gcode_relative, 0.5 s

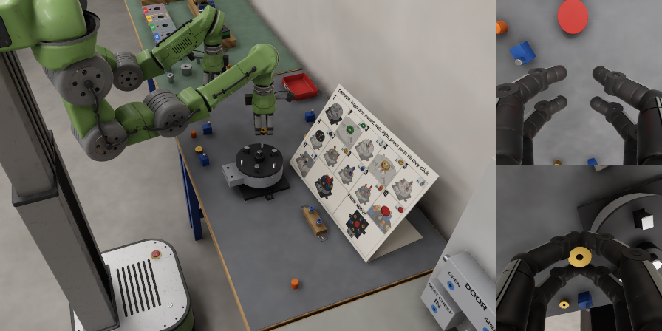R 549 -72 123, 2 0 -100, -30 -95 -1, 0, tips 19 -4 147, 18 6 147, -18 6 146, -18 -5 146. L 481 196 119, 0 0 -100, 55 83 0, 25, tips 19 21 147, 18 -20 146, -18 -21 147, -18 21 146. Base. Camera 135 -1057 1012, 25 67 -70, 94 -35 -1

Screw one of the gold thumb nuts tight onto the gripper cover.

T1 G91 G1 X-26.9 Y-23.1 Z5.5 A0.0 B-0.1 C1.4 S0.0
T2 G91 G1 X-0.2 Y-0.4 Z0.2 A0.0 B0.0 C0.0 S25.1
